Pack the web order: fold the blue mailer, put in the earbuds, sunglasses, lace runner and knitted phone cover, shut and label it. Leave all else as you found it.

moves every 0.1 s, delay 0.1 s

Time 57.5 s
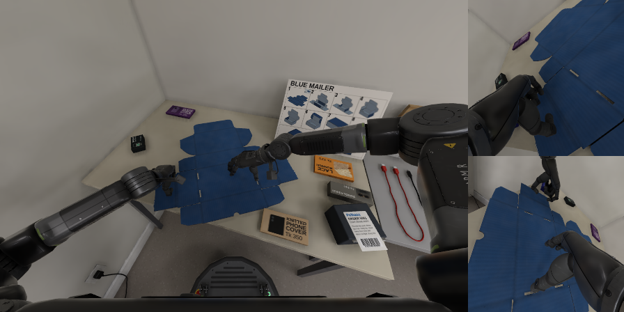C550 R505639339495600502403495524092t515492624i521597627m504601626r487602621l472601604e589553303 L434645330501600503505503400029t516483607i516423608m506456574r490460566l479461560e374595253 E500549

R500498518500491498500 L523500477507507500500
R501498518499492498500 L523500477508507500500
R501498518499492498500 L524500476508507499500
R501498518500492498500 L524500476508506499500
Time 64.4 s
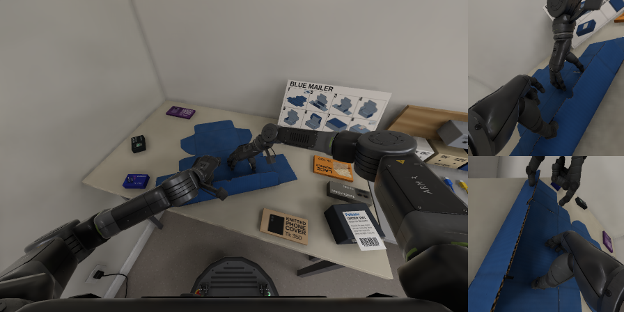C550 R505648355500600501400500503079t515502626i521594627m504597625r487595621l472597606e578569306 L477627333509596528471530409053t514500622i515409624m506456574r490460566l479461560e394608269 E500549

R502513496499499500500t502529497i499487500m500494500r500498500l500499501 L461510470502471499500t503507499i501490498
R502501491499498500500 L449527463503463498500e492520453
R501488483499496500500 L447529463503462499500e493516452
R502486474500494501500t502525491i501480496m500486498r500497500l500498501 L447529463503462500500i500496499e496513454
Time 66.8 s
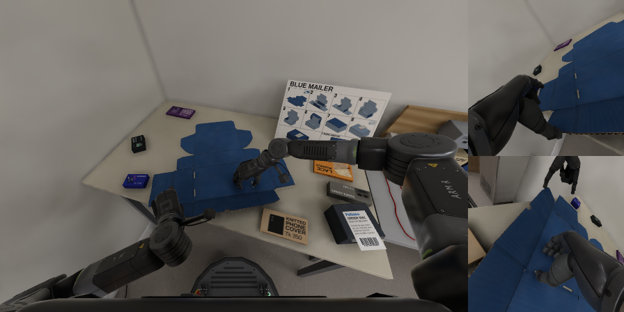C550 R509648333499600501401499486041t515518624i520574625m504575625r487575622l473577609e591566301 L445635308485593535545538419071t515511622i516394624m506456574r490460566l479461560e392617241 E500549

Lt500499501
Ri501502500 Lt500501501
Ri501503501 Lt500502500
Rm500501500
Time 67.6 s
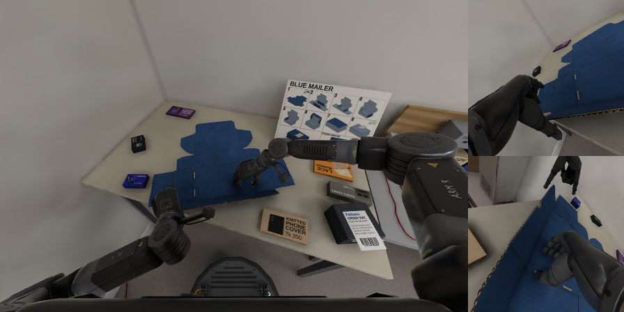C550 R509647333499600501401499486042t515518624i521574625m504575625r487575622l473577609e591566301 L444635310486592535543538418072t515512623i516394624m506456574r490460566l479461560e391616241 E500549

Rt500502501 L484495536499508500500
L489494536498506500500e488485518
Rt499502501i500504501 L495494535497502499500e498492522
Ri500504501 L504493534497500499500t501499500
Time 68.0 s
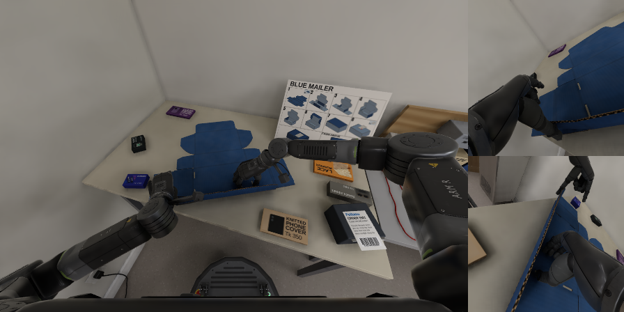C550 R509647333499600501401499487041t515518624i521574625m504575625r487575622l473577609e591566301 L438633324489593534535536413073t515513623i516394624m506456574r490460566l479461560e384609247 E500549

Ri500505501 L512494533496500499500
L520494527495500499500
L527493519495500499500
L531495509496500499500t503499501
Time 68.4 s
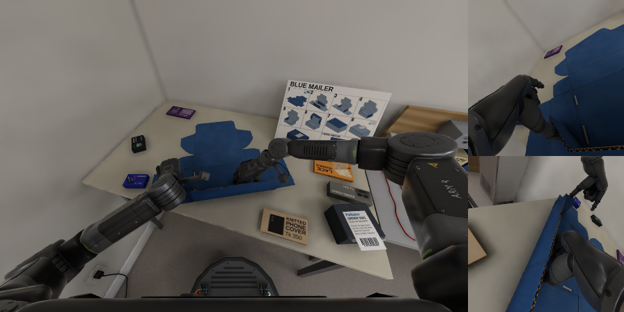C550 R509647333499600501401500486041t515518625i521574625m504575625r487575622l473577609e591566301 L443631335490595529536530412072t513512622i516394624m506456574r490460566l479461560e391611257 E500549

Ri501506501 L533497500496500499500
L530501492496500500500t504499501e525508514
L527504487496500500500
L522507486496500499500
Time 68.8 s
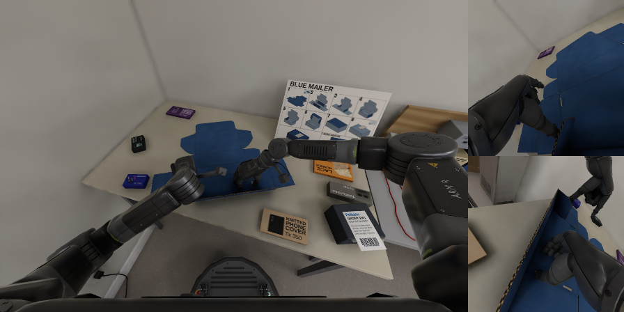C550 R509647333499600501401499486041t515519625i521574626m504575625r487575622l473577609e591566301 L456630334491597523535525410071t515511623i516394624m506456574r490460566l479461560e402615265 E500549

Rt499501500 L519510485496499499500t503502499
Ri501506500 L515513484496499499500
L512514485496500499500
L508511490t501503499
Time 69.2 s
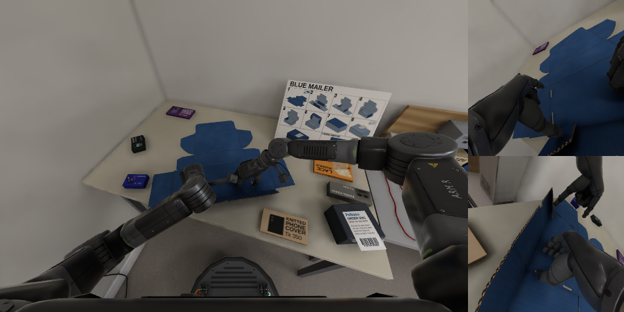C550 R509647333499600501401499486041t515519625i521575625m504575625r487575622l473577609e591566301 L463635327492598518536520409071t517510623i516394624m506456574r490460566l479461560e408619265 E500549

Rt499500500 Lt500503499
L494494506501500500500
L485482513502500501500t500503498
L476475516503500501500e482487509
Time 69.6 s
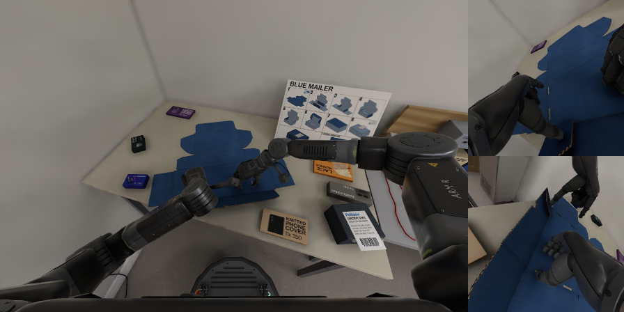C550 R509648333499600501401500486041t515519624i521575625m504575625r487575622l473577609e591566301 L463635327492598518536519409072t518512623i516394624m506456574r490460566l479461560e409620264 E500549

Rt499500500 L472475513503500501500t500500499
Ri500505501 L470476506504500500500t500499501
L471475499504500500500t499499502
L474471493504500501500t498499501
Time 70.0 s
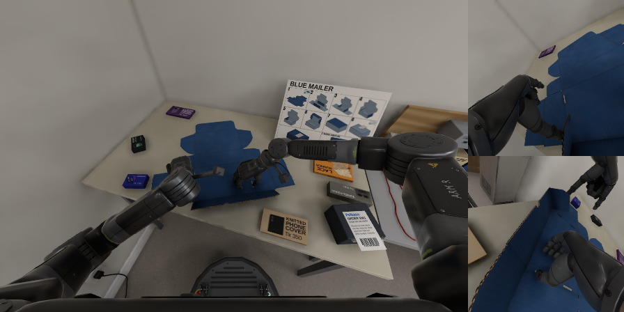C550 R509648332499600501401499486042t515519624i521575625m504575625r487575622l473577609e591566301 L452624330491597522536524410073t517513622i516394624m506456574r490460566l479461560e401615265 E500549

Rt499500501 L478468488503500501500t500500501
L486476490502500501500t499500500
L494488495
hold
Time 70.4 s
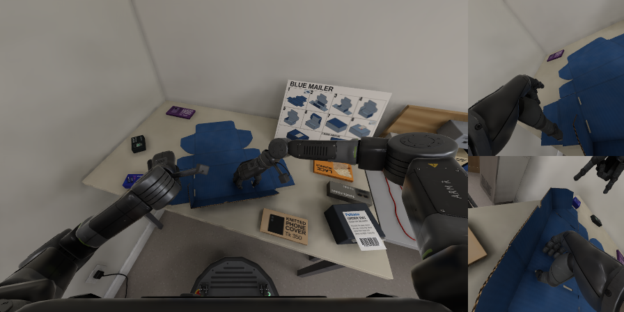C550 R509648333499600501401499486042t515519624i521575625m504575625r487575622l473577609e591566301 L444614326490596527535528411073t516513623i516394624m506456574r490460566l479461560e393611264 E500549

hold
Ri501505502
Rt500500501
Ri501506501
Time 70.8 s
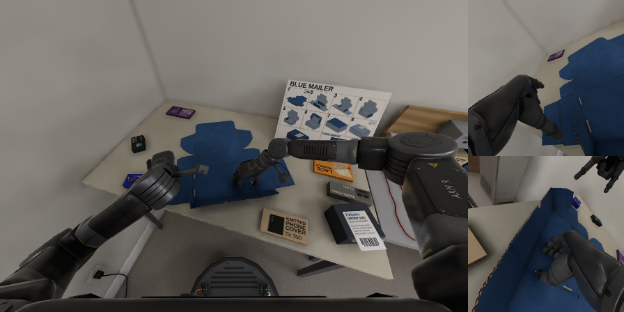C550 R509647333499600501401499486042t515518625i521574626m504575625r487575622l473577609e591566301 L444613326490596526535528411073t515513623i516394624m506456574r490460566l479461560e393611264 E500549

Lm500500502
Li502500500m500499515r500501505l500500502
Li504500500m498481538r499495531l502504516
Rt499500500 Li505500500m498457546r497466553l498486541
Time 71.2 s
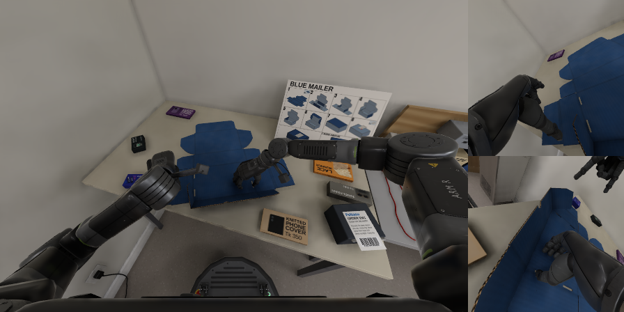C550 R509647333499600501401499486041t515519625i521575626m504575625r487575622l473577609e591566301 L444613326490596526535528411072t515513623i517394624m506457584r490461570l479461561e394611264 E500549

Lm499447532r495438547l493451544
Rt499499500 Lm500461512r498441523l492437525
Lm500476501r502470504l494453503
Lm500488500r502487498l500481495
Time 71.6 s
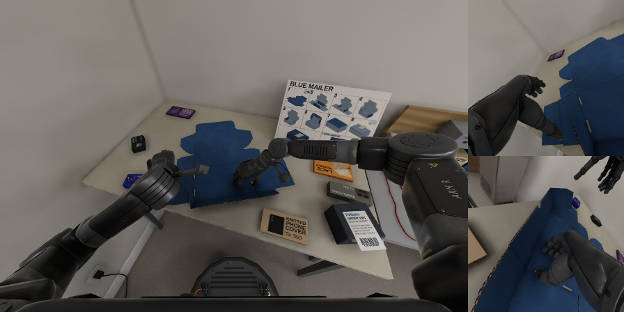C550 R509647333499600501401499486042t515519625i521575626m504575625r487575622l473577609e591566301 L444613326490596526535528411096t515512623i521394624m504403625r486401624l472410608e394611264 E500549

Rt499500500 Lr501494498l500491495
Ri500507500
hold
hold
R499497505 L491513526497495498500t500489502i500511502m500506500r500506500l500506503e499497504
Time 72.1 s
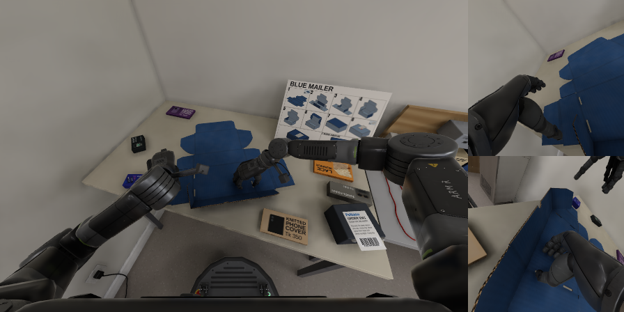C550 R509648333499600501401499486042t515519624i521575625m504575625r487575622l473577609e591566301 L444613326490596526535528411096t515512623i521394624m504394625r488393621l472399604e394611264 E500549

R497484514499501500500 L481526551495489495500t500484502i500516502m500511500r500511500l500511505e503498509
R492481531500503501500t500499500 L475533563493483491500t500484501i500515501m500512500r500512500l500511505e513501514
R490488543500503501500i500496500 L476532559493478486500t500489500i500511500m500512500r500512500l500512502e522505518
R489495549500503500500i500494500 L480527548493472481500t500490500i500510500m500512500r500512500l500505501e529506520
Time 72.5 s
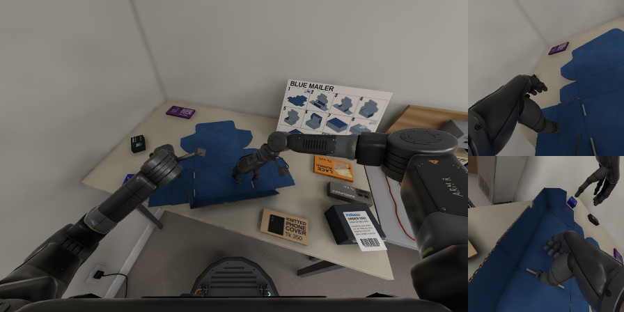C550 R508643338499600500401499488045t514518624i521581626m504575625r487575622l473577609e589564302 L439622341493598519548520415076t515498625i521409626m504404625r488404621l472409609e396610266 E500549

R489499547500503500500 L484522537493467478500t500494500i500504500m500512500r500512500l500504500e532506520
R492505535501503500500 L488517525494465477500t500495500i500504500m500505500r500505500l500502500e531505517
R496513520 L490514516495466477500m500505500r500504500
R499518508501501500500 L492511511495466477500t500493500i500505500m500501500
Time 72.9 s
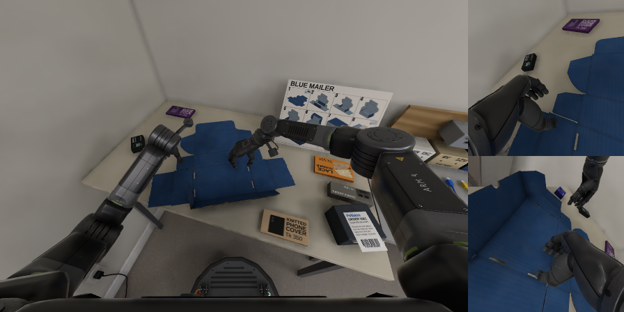C550 R504643356499600499400499492042t514518624i521576626m504575625r487575622l473577609e575568306 L433632357517598510582492443057t515489625i521417626m504417625r488417621l473416610e408612274 E500549

R500518502 L493510509495466476500t500500499i500501500m500502500
R501513499 L494510509495466476500t500494499i500504499m500503499
L495510508495468478500t500502500i500499500m500501500
R502510499t500501500 L497507506496479486500
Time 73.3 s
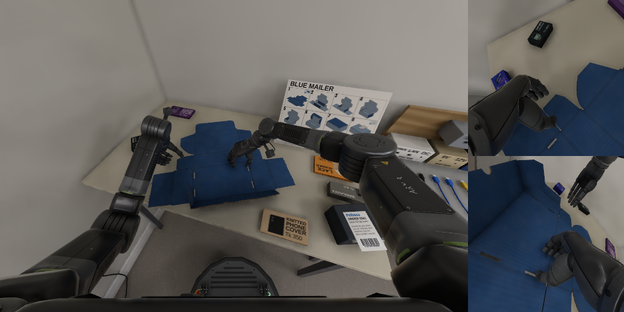C550 R503648359498600500400498493042t515518624i522574625m504575625r487575622l473577609e571573307 L430636362542589518590459487050t515485624i521421625m504419625r488419622l473418610e418614279 E500549

hold
Ri499502501m500500501 L500500501
hold
L500499500500500500500
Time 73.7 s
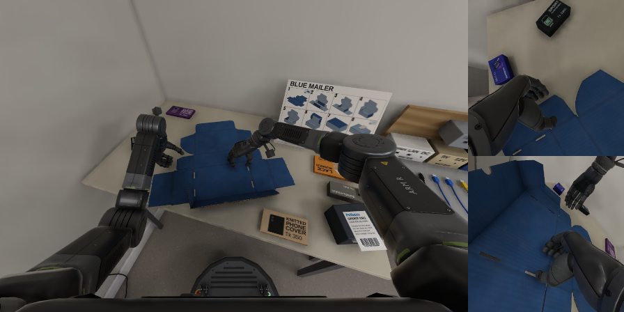C550 R502648359497600500400497493042t515518624i522574625m504575625r487575622l473577609e571573307 L430638364549584523585448505052t515486625i521420626m504420625r488419622l473418610e421613281 E500549

Ri499503501 L501504500
Rt501502500 L502511500
L505515501
Ri498504500 L507513501
L508508502e501501498
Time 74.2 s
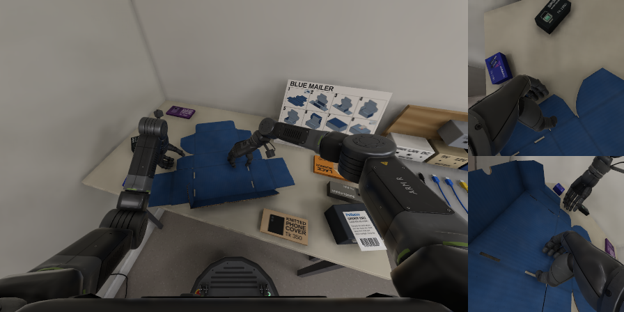C550 R502648359497600500400497493042t515518624i521574625m504575625r487575622l473577609e571573307 L431641364550584523585448505052t515486625i521420626m504420625r488419622l473418610e422614280 E500549

L509503502e498499500
Ri499504501 L507500502e497498501
hold
Rt501502500 Lm500503500
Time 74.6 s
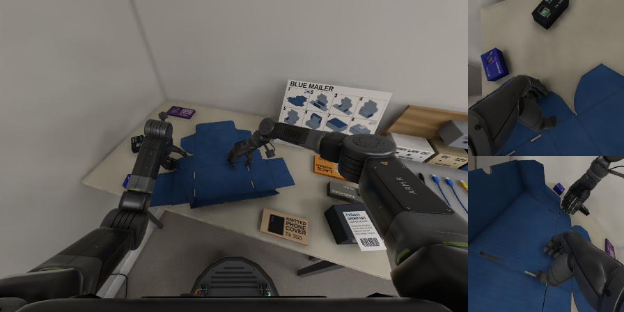C550 R503648359497600500400497493042t515518624i520574625m504575625r487575622l473577609e571573307 L433643365549584524586449505053t515486625i521420626m504417625r488419621l473418610e422614280 E500549

Ri500505501
Rt500503500 Lm500504500
Rm500501501 L503500501
L503498501m500505500
L504495501
Ri500505501 L504491501501500499500m500506500
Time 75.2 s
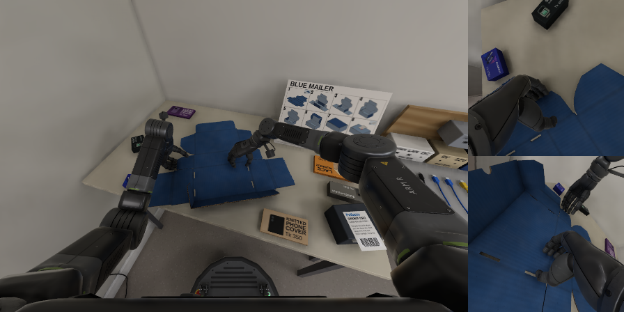C550 R503648359497600500400497493041t515518624i521574625m504575625r487575622l473577609e571573307 L434643365549584523586449505053t515486625i521420626m504417625r488419621l473418610e422614280 E500549

L505487501m500508500
Ri500506501 L507485501m500509499
L509483502
L512483502m500511498e499493508
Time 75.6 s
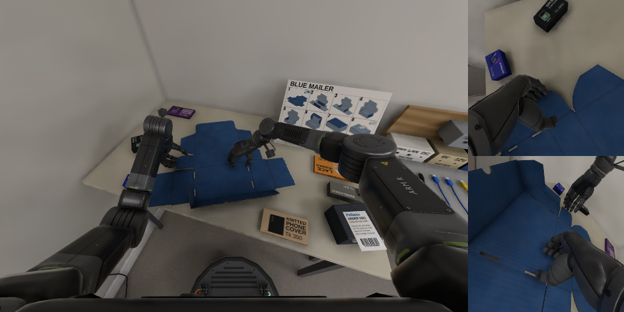C550 R503648359497600500400497493041t515518624i521574625m504575625r487575622l473577609e571573307 L434639365549584524586449505054t515486625i521420626m504415626r488419621l473418610e422613281 E500549

Ri501506501 L513484503m500512498e495491508
L511490502m500513498e496494506
hold
Lm500510499
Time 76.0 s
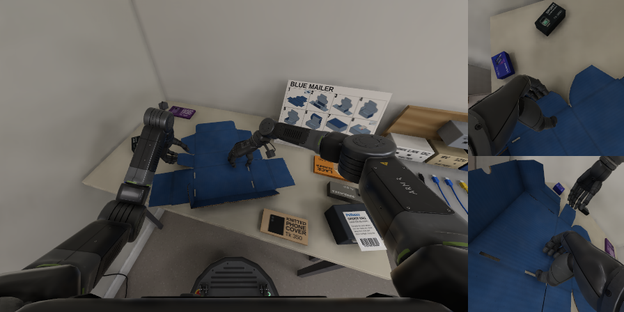C550 R503648359497600500400497493041t515519624i521574625m504575625r487575622l473577609e571573307 L437633365548584524586449505052t515486625i521420626m504419625r488419621l473418610e421610284 E500549

hold
hold
Ri500507501m499501501
Rt499502500 Lm500504501
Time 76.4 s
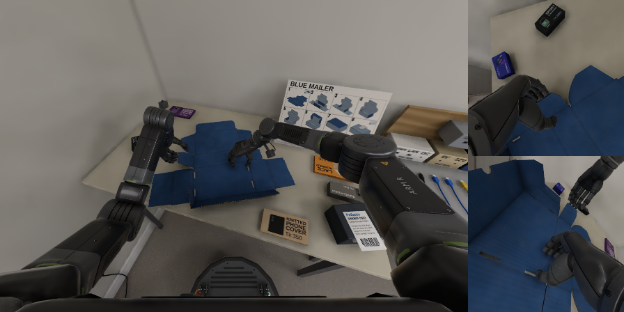C550 R503648359497600500400497493041t515519624i521575625m504575625r487575622l473577609e572573307 L437632365548584524586449505050t515486625i521420626m504423624r488419621l473418610e421610285 E500549

hold
Lm500503502e490496500
Ri501507501 L506503501m500502502e478490501
Le472486502
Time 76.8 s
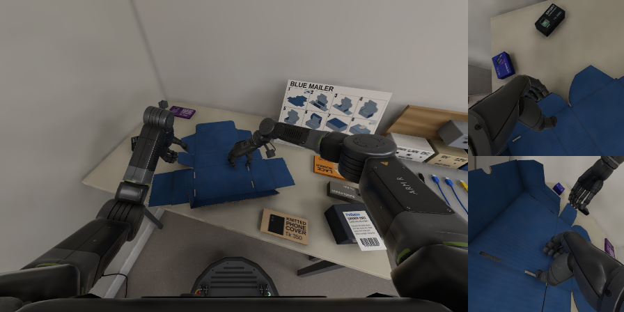C550 R503648359497600500400497493041t515519625i521575625m504576625r487575622l473577609e571573307 L437632366548584524586449505051t515487625i521420626m504422624r488419621l473418610e419609285 E500549

Le472484503
Lm500504500e473482503
Le475480504
Le477478504
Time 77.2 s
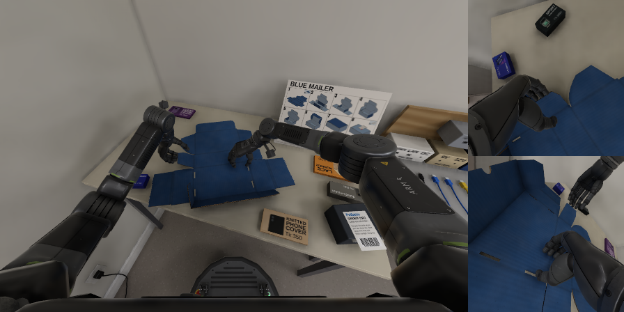C550 R503648359497600500400497493041t515519625i521575625m504575625r487575622l473577609e572573307 L437632365548584524586450505053t515487625i521420626m504418626r488419621l473418610e407602286 E500549

Lm500507500e478477505
L506501501m500508499e480476505
Le487482504
Rt499501500 Lm500509499
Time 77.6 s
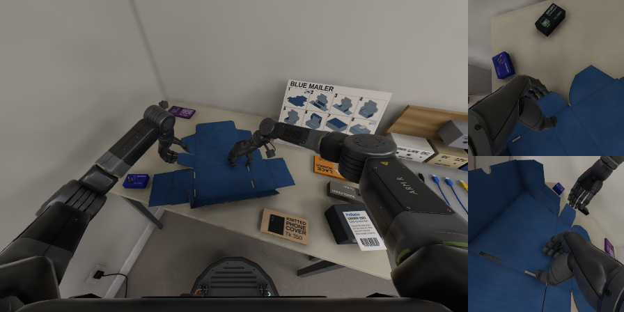C550 R503647359497600500400497493041t515519625i521575625m504575625r487575622l473577609e572573307 L437632365548584524586450505053t515487625i521420626m504417626r488419621l473418610e398592288 E500549

hold
Ri501508501
hold
hold
